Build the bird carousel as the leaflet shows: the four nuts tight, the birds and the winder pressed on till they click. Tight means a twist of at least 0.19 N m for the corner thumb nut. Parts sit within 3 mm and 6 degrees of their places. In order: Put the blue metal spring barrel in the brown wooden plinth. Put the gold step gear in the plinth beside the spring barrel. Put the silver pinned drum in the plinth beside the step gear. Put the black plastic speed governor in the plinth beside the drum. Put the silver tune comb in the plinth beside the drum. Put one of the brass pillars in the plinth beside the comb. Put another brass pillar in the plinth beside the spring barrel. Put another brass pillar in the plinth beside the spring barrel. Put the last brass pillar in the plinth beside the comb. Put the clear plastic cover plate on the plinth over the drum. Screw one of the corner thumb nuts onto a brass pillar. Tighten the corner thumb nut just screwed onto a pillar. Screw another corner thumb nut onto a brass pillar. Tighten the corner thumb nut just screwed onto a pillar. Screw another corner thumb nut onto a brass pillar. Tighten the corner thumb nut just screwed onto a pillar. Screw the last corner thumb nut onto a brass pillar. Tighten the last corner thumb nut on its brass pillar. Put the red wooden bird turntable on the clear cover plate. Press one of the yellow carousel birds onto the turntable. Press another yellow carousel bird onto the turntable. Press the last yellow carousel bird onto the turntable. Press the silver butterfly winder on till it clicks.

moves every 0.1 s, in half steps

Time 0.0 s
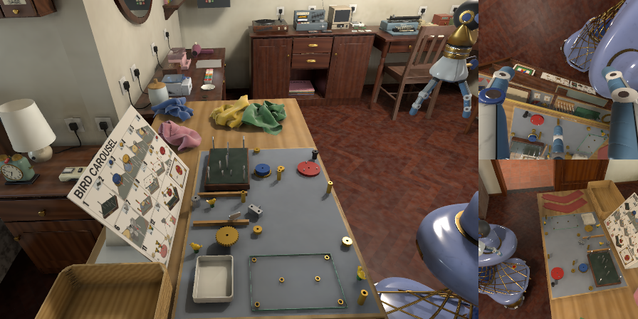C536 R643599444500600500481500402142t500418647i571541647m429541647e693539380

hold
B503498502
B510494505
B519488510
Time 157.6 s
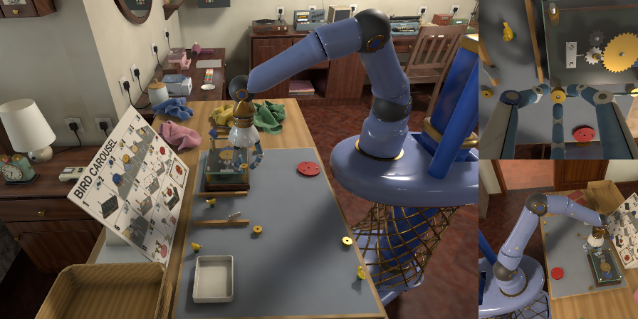C536 R497637427500600500548500588033t500475647i521512646m479512647e570540425

R502498500500396500500t500500499
R500498500498394500500m500501500
R500500500498394500500
R500500500500396500500
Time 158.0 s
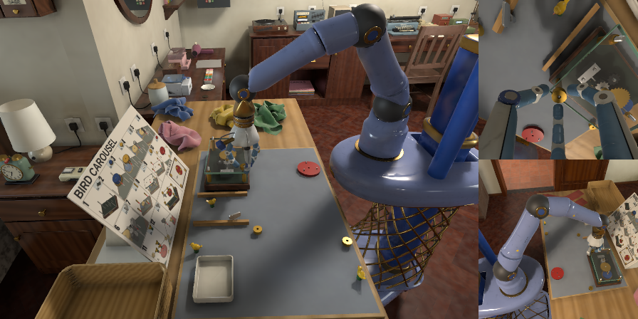C536 R496637427500600500470500595034t500475646i522512646m479512647e570538431

R500498500500398500500
R500498500500394500500
R500500502500396500500
R500500500500396500500
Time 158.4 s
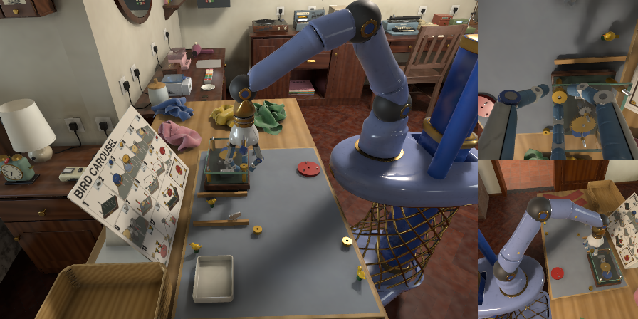C536 R496637427500600500411500546034t500475646i522512646m479513647e569537436

R500500500500396500500
R500500500500396500500
R500500500500394498500
R500500500500396498500
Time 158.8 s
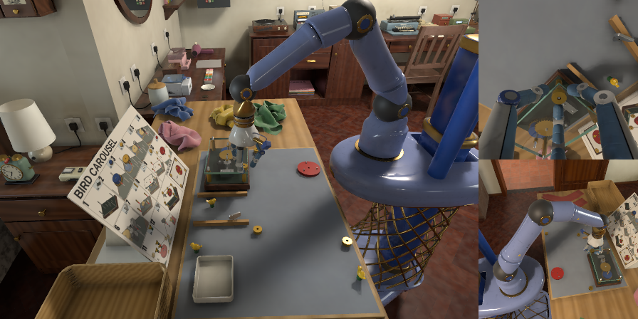C536 R496637427500600500405500470034t500475646i522512646m479513647e567536442

R498500500500394500500
R498500500500394500500
R500500500500394500500e496500515
R502500500500396500500
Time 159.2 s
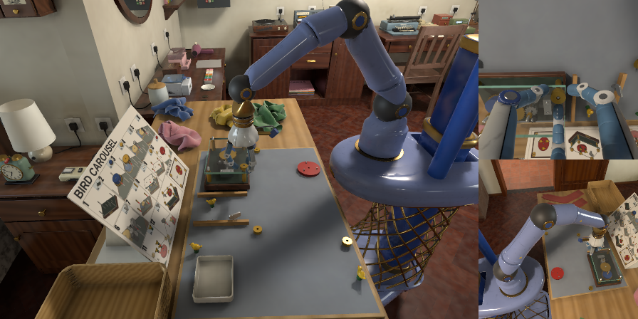C536 R496637427500600500456500410034t500475646i522512646m479513647e566536446

R502498500500398500500
R500500500500396500500
R498500500500396500500
R500500500500394500500
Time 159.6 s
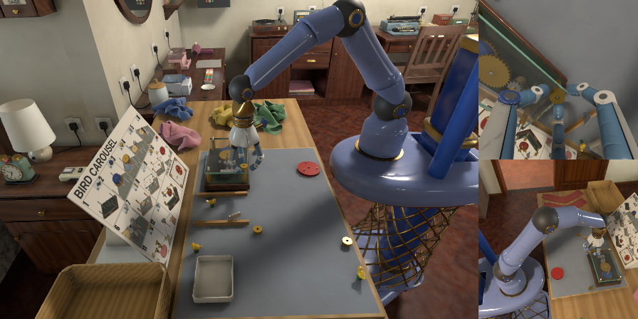C536 R496637427500600500532500405034t500475646i522512646m479513647e565537451

R500498500500394500500
R502498500500402500500t500502500i498499500m503498500
R502500500500438500500t500504500i496498500m505497500
R502500500500476500500
